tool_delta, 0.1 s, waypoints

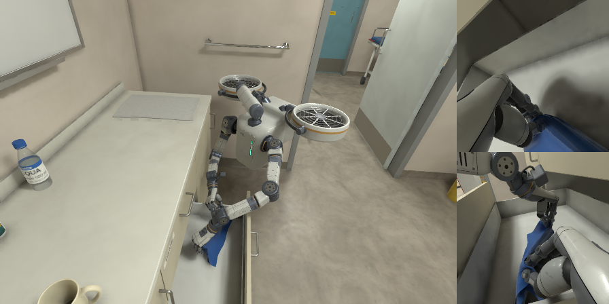R -1 1063 898, 57 65 -50, -53 -17 -83, 0, tips 17 36 122, 21 50 126, 3 45 125, -12 47 122, -28 49 109. L -104 1100 704, -3 100 -3, 92 4 40, 0, tips 17 -32 124, 21 -46 124, 5 -44 123, -12 -47 122, -28 -49 109. Camera 1570, 2 59 81, 100 -4 0

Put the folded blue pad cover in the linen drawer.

R479505496493500502500t503532483i497475487m501492494l500500500 L516483527501499502500t503463482i497520489m500508495r500499500l500499500
